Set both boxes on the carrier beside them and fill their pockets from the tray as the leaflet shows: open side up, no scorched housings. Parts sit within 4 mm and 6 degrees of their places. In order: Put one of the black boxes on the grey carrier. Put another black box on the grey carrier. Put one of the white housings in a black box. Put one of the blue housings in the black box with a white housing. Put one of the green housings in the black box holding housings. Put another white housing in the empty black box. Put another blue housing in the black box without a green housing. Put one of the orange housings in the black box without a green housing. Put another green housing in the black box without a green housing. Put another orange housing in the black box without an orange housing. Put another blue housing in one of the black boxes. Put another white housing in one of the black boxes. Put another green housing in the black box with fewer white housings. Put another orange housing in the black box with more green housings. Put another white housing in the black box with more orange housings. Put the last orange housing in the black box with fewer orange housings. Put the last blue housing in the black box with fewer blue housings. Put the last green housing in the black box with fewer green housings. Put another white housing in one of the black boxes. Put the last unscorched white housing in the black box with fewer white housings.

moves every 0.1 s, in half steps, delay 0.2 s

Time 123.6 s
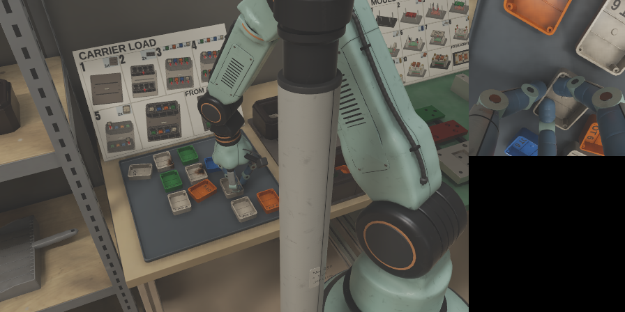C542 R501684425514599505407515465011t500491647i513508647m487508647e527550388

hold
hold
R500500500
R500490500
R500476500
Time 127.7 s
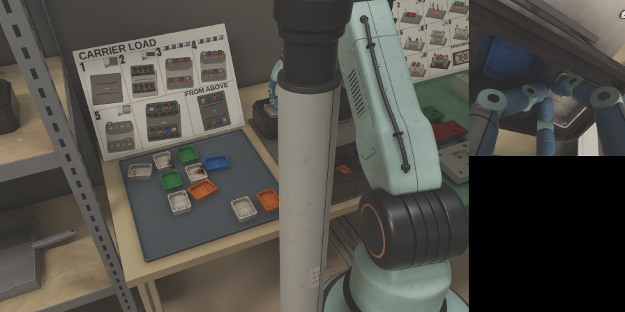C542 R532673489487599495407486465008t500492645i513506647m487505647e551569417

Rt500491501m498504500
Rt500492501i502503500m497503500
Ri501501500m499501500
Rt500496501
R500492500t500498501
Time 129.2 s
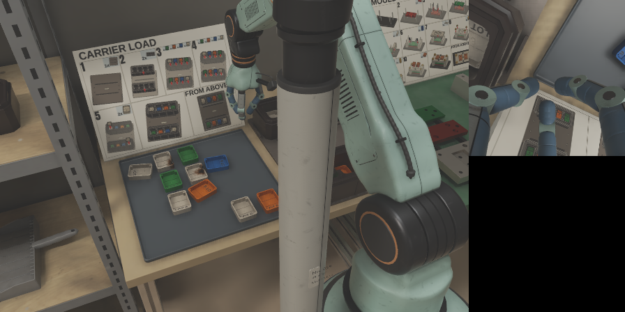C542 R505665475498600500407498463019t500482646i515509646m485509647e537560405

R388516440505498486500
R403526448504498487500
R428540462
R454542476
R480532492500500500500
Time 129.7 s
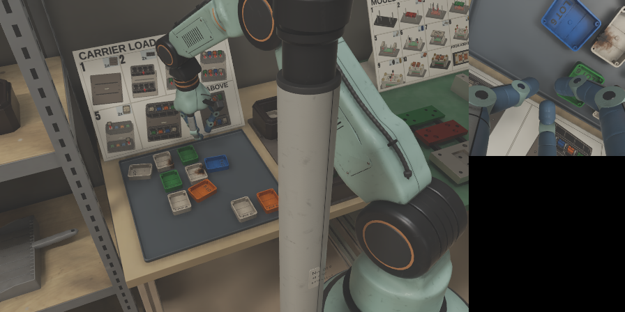C542 R476669459513599505408514462019t500482646i515509646m485509647e519565399

R494522497
hold
hold
hold
R500510500t500499500i501500500m499500500
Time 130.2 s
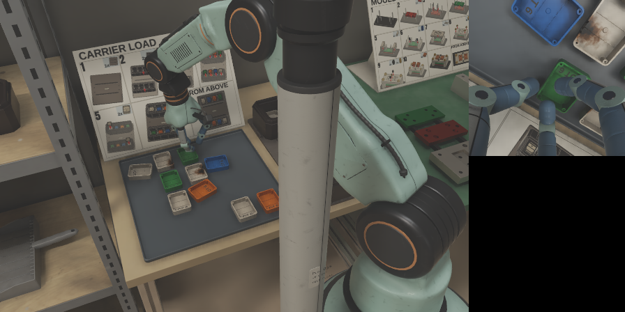C542 R470677456514599506409515462019t500482646i515509646m485509647e513570400

R500520500
R500528500
R501530501
R501524501
R500514500
R500506500
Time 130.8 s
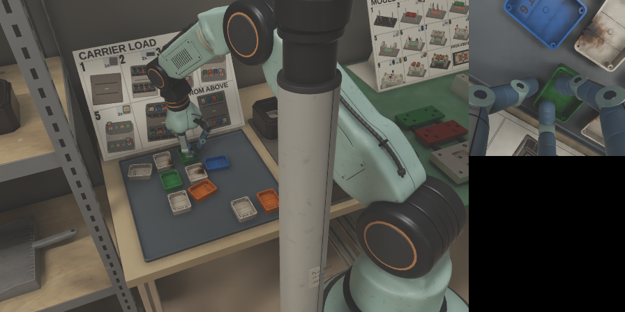C542 R470682456514599505409515462021t500481646i516509646m484509647e512573401

hold
Ri501501501m498501501
Ri502502501
Rt500505500i498499501m502498501
Ri497498501m503498501
Rt500505500
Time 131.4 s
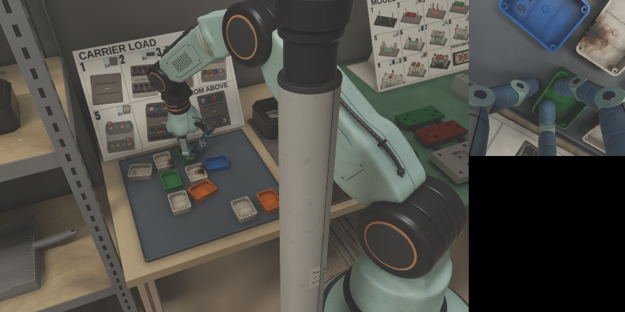C542 R470684456514599506409515462019t500482646i514508646m486509646e512573401

Rt500505500i501500500m500500499
Rt500505500i500501499m500501499
Rt500505500
Rt500504498i494496497m506497497
Rt500511493i483490490m517490490
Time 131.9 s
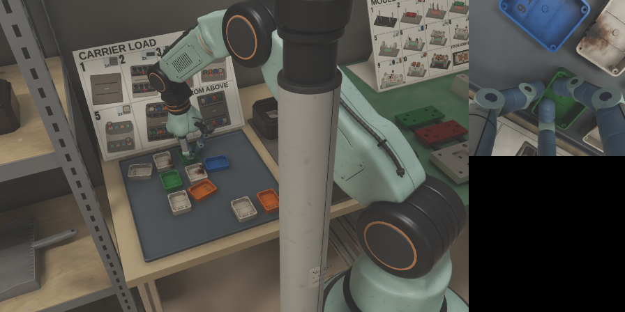C542 R470684456514599506409515462012t500490647i513508647m487508647e512574402

Rt500519487i473484481m526484481
Rt500521486i471483478m529483478
hold
Ri471486479m529486479
R500500500
R500490500
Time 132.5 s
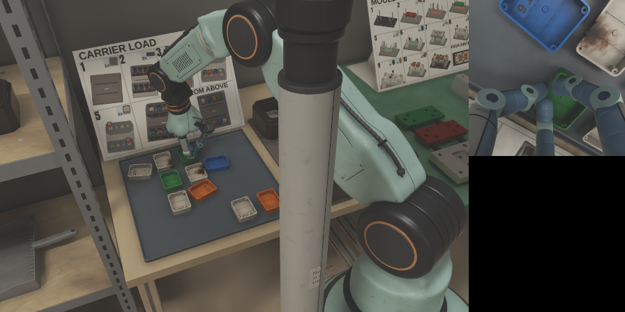C542 R470684456513599506409515462009t500492645i513505646m487505646e512573402

R500478500
R500470500
R500470497
R500482497
R500494500
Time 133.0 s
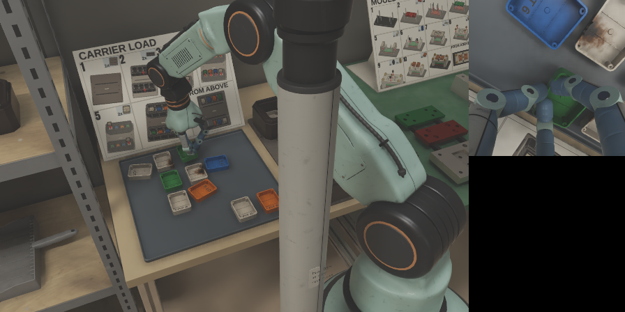C542 R470680456514599506409515462008t500492645i513505646m487505646e513571400

hold
hold
R503486500t500517489i472487480m528487480
R508470497t500515491i475488483m525488483
R532458489500500503500t500513492i477489485m523490485
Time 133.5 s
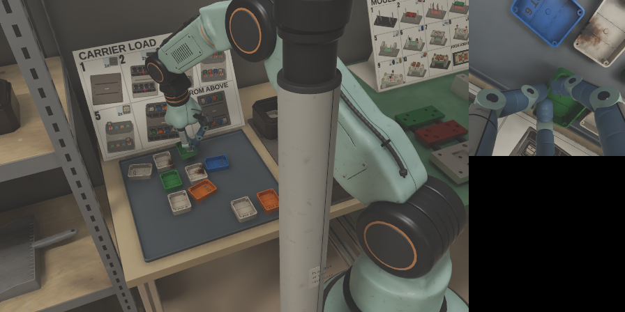C542 R470678456514599506409515462008t500492645i513505646m487505646e513570400

R560452480497500506500t500512493i478490487m522490487
R590464470496500507500i479491487m521491487
R607480464495502509500t500511494i480491488m520491488
R611488462495502511500
R609490461495502511500t500510494i481492489m519492489
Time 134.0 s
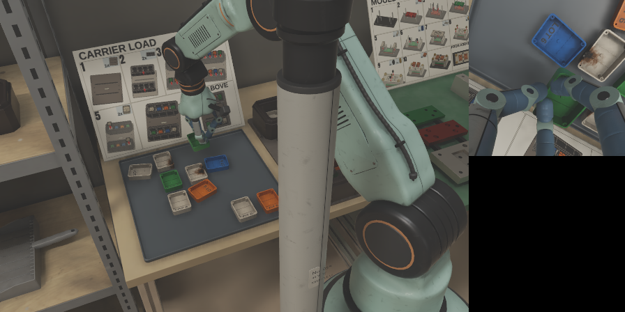C542 R482668452510599505408511462008t500492645i513505646m487505646e524558395

R607492461493502510500
R607494461495502509500
R612496464496502510500
R614494465495500511500m518492489
R614494465493500510500
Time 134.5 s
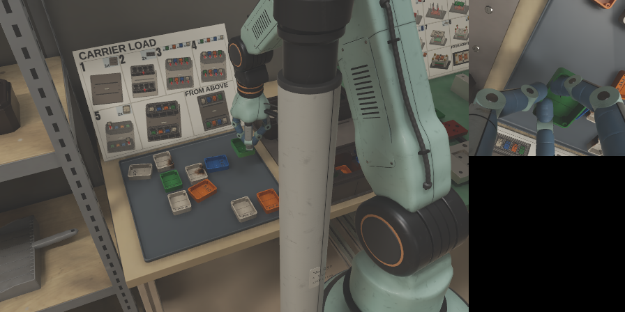C542 R508666442500600500407500463008t500492645i513505646m487505646e542543385

R611492465495502509500
R607494464496502507500
R601496464496500507500
R584502470
R567510479
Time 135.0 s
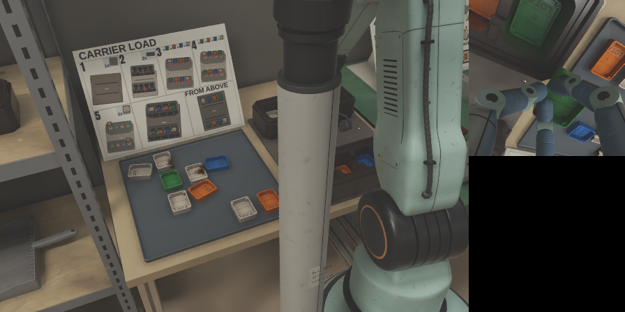C542 R541664431489599497407488465008t500492645i513505646m487505646e556536376

R542514488499500499500
R520516494
hold
R500504500
hold
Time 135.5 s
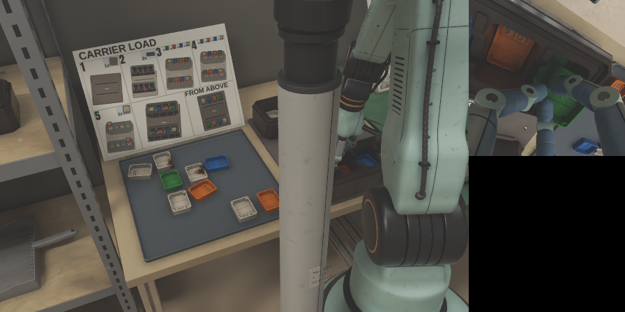C542 R557666426486599495407485465008t500492645i513505646m487505646e561536375

hold
R500514500
R499526499
R499528499
R501522499
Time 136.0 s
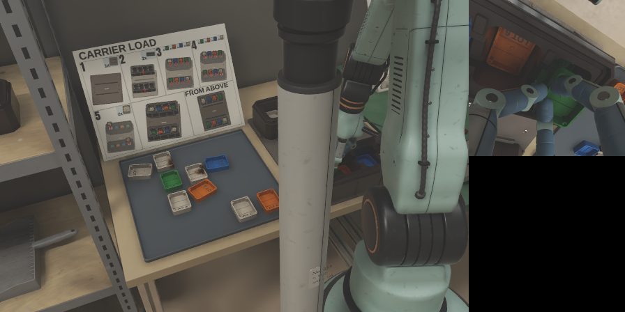C542 R557668425487599495407486465008t500492645i513505646m487505646e561536377

hold
hold
R500500500
hold
Rt500509495i482492490m518492490
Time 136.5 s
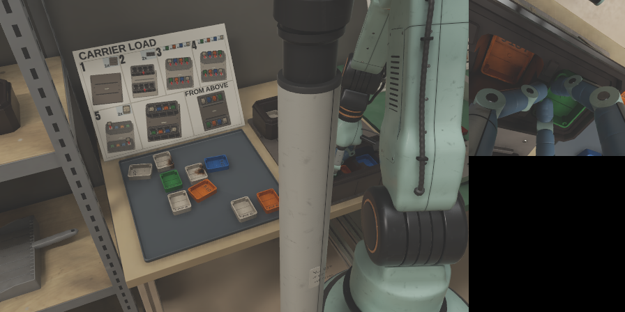C542 R557673425487599495407486465008t500492645i513505646m487505646e561538381

Rt500505497i487495493m513495493
Rt500497500i495500498m505500498
Rt500492502i501503500m499503500
Rt500492501i502504500m498504500
Rt500494501i502504500m498504500
hold
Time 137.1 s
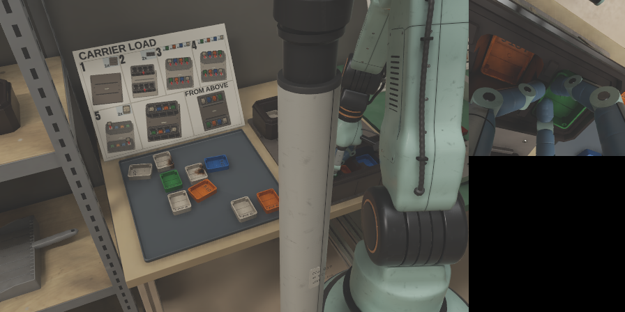C542 R557673425487599495407486465010t500489645i513505646m487505646e561538381

Ri501501500m499501500
R500498500
R500486500m500499500
R496470499
R472460495500504500500
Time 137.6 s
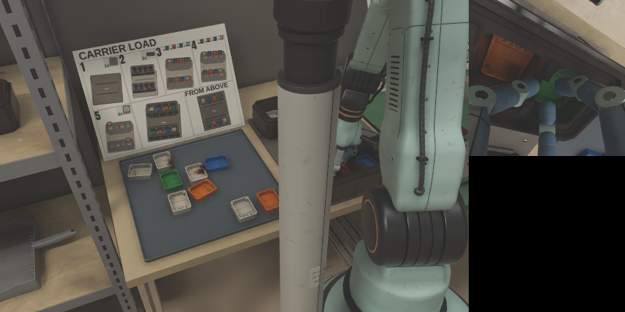C542 R557672425487599495407486465020t500482646i515509646m485509646e561538380

R440460493500512497500
R408478489501532493500
R388500487503552489500
R379510487501564487500
R378510489500568486500
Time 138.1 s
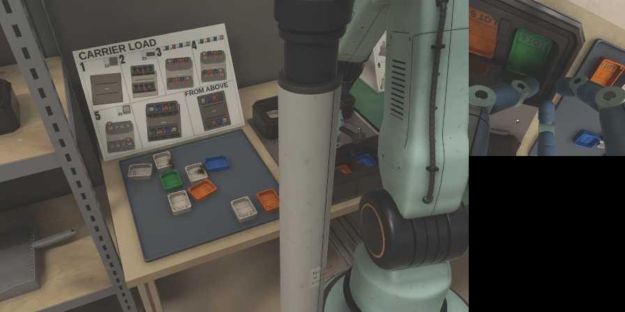C542 R545664424489599497404489476019t500482646i515509646m485508646e557534371

R381510489497570486500
R381508489495570487500
R378508489494570489500
R377510487493568487500
R381518486491564489500
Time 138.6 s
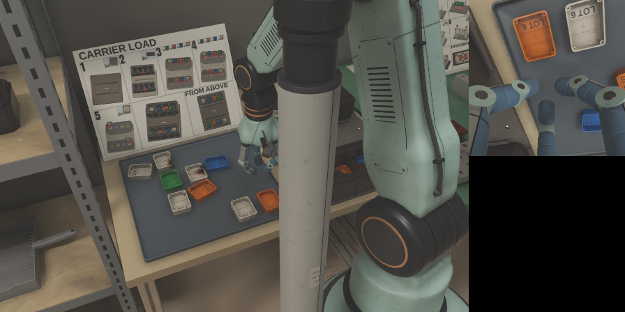C542 R513666421503600499407503537019t500482646i515509646m485508646e545538375

R389524485490556493500
R416534489494536497500
R445542494497516500500
R472540498
R492528500
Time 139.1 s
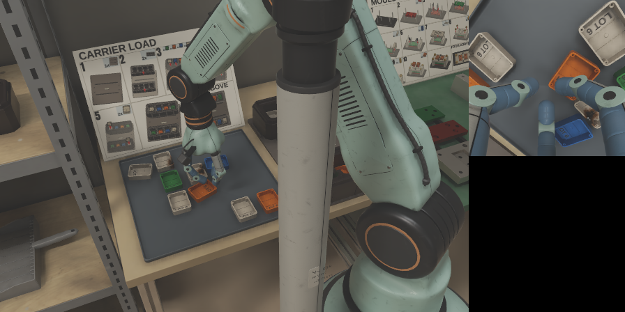C542 R483673417510599489439515578019t500482646i515509646m485508646e526549384

R500514500
hold
hold
hold
R499508501t500499500i501500500m499501500
R500518503
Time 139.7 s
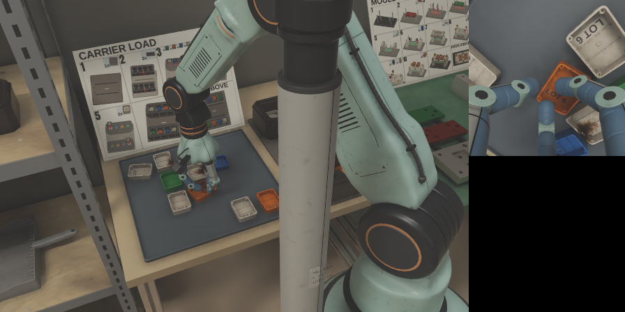C542 R481678417509599488440515579019t500482646i515509646m485508646e522553386

R499526501
R500528500
R500522500
R500514500
hold
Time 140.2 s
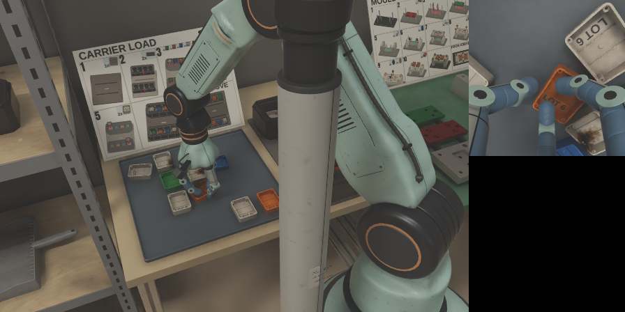C542 R481683417509599488440515579021t500481646i516509646m484509646e520555388

hold
Ri502501501
Rm498501501
Rt500505500i498498501m502498501
hold
Rt500505500i497498501m503498501
Rt500505500i501500500m499500500
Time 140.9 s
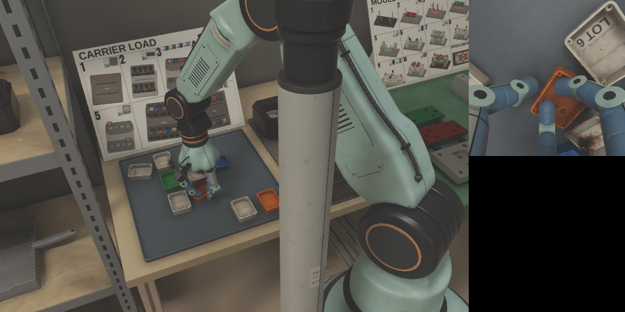C542 R480684417509599488440514579018t500482646i514509646m486509646e519556389

Rt500505500i500501500m500501500
Rt500503500
Rt500507496i488493494m512493494
Rt500515490i478487486m522487486
Rt500521485i470483477m530482477
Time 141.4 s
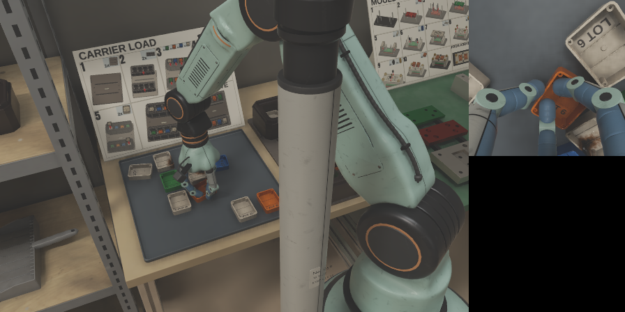C542 R481684417509599488440515579012t500489647i513508647m487508647e519556389

hold
R500500500t500519487i471485478m529486478
R501490501t500519488
R501478501
R501470501
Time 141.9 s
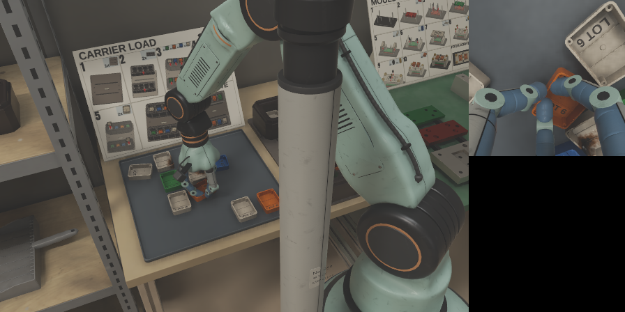C542 R481684417509599489440514579009t500491645i513505646m487505646e519556389

R500470500
R501480499
hold
hold
hold
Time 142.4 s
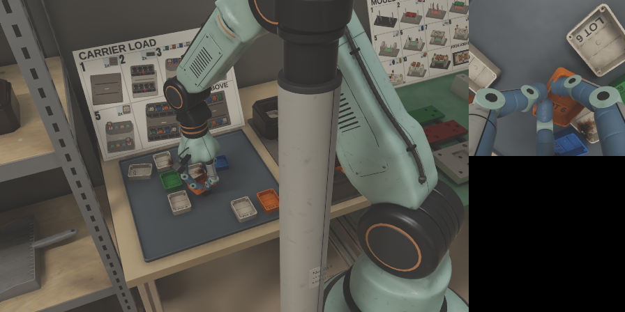C542 R481677417509599488440515579008t500492644i513505646m487505646e522553386

R503486503t500515491i473487481m527487481
R511470505500504500500t500513493i475489484m524489484
R537460519501516501500t500512493i477490485m523490485
R564458534504532501500t500511494i478490487m522490487
R587470548507552504500t500510494i479491487m521491487
R599480556510570504500i480491488m520491488
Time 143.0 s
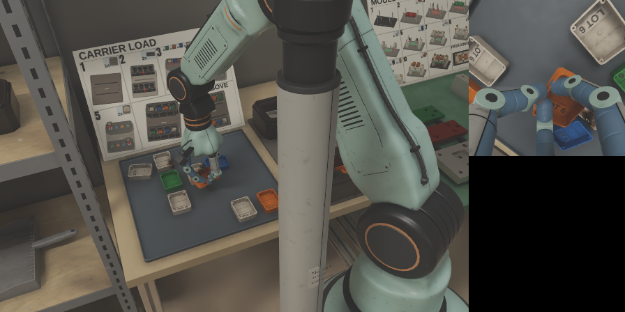C542 R484672419508599488444514582008t500492644i513505647m487505646e526549385

R602488559511576503500t500510495
R602488559513580498500t500509495
R602490553513580498500i481492489m519492489
R604490550513578495500
R607488547513580493500
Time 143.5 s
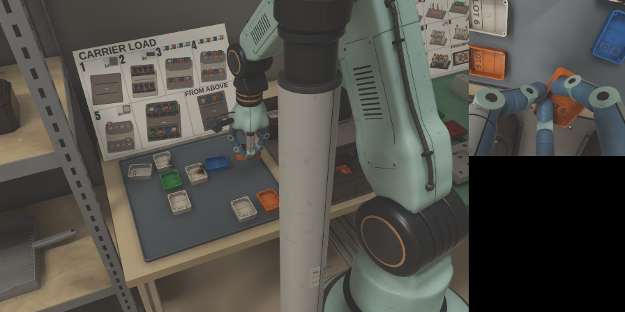C542 R510666434500600495503505600008t500492645i513505647m487505647e542542384

R608486540513580493500
R609490513511580491500
R607494483508578489500
R598496455507570487500
R585500437504556490500
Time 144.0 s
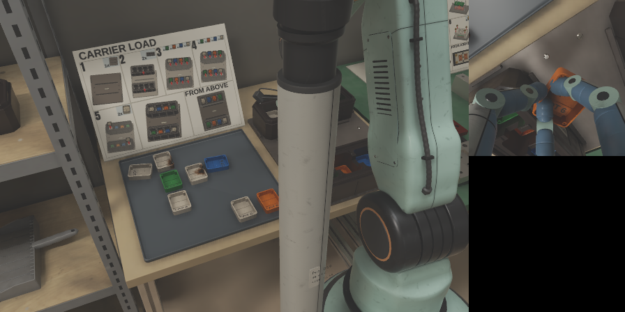C542 R539663444504600505570494571008t500492645i513505647m487505647e552539381

R568506435503534494500
R551512447501514496500
R530516468
R515518484
R506512494499500499500
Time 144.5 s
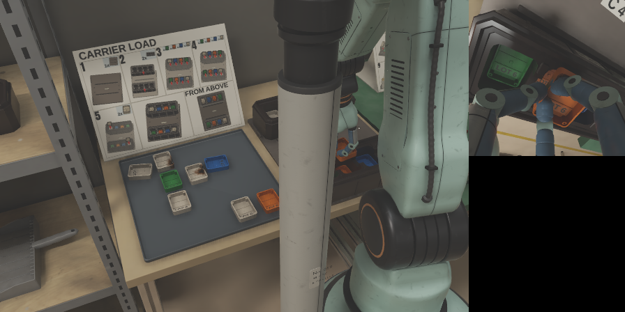C542 R559664431512599505592487536008t500492645i513505647m487505647e558535372

hold
hold
hold
R499514499
R499530499
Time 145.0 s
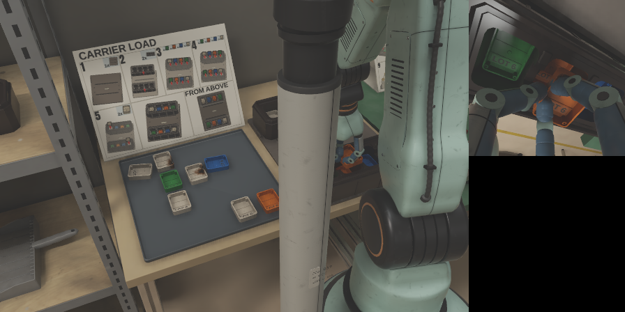C542 R563667428513599505593486535008t500492645i513505647m487505647e558535373

R500530500
R500522500
R500512500
hold
hold
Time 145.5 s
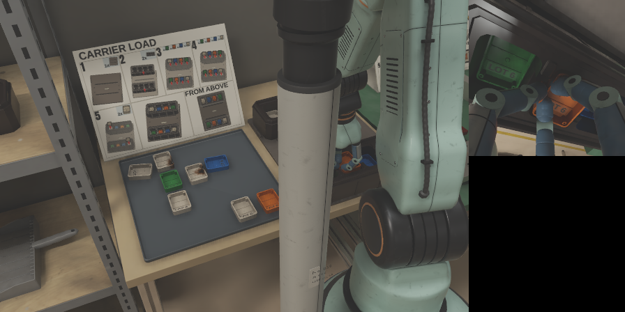C542 R563672428513599505593486535008t500492645i513505647m487505647e557537378

hold
Rt500507496i483493490m517493490
Rt500501499i490497495m510497495
Rt500494501i499502499m501502499
Rt500492502i502504500m498504500
Rt500492502
Rt500496501i502504500m498504500
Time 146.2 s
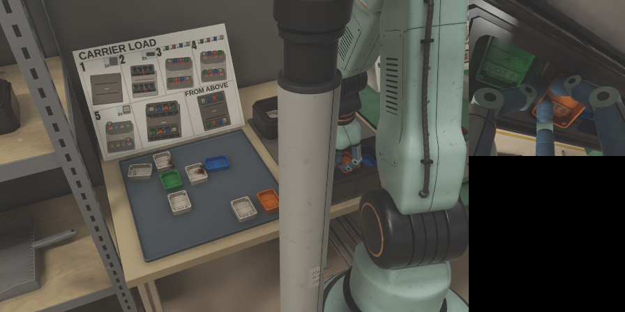C542 R563673428513599505593486535010t500489645i513505647m487505646e557537378

R500492500t500496501i501501500m499501500
R500476500
R481462493t500499500
R450456480500500503500t500501500
R420466468497500506500
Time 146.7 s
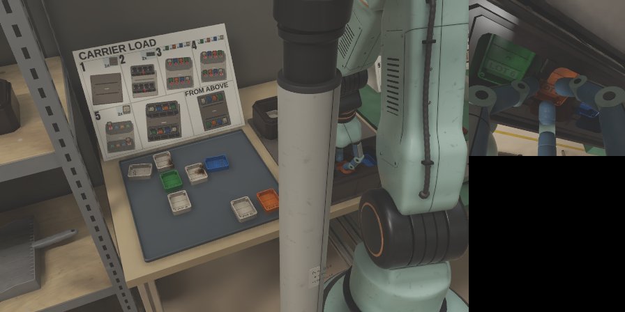C542 R563671428513599505592486535020t500482647i515509646m485509646e557536376

R400488460495500511500
R389506457493498516500
R386512454492498520500
R386512454492498520500
R386512454492498520500
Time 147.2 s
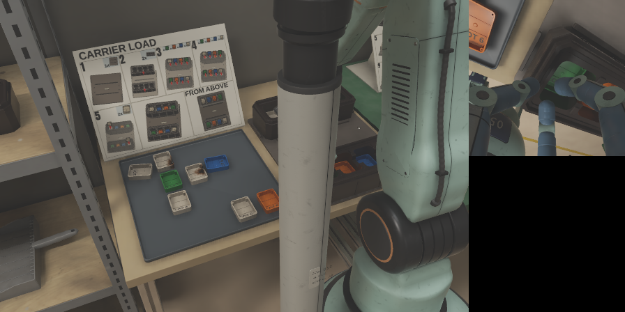C542 R541664419506600503593493536019t500483647i515509646m485509646e555533367

R384514453492498520500
R387518456492498517500
R403528463493500516500
R427544472
R457548484497500506500
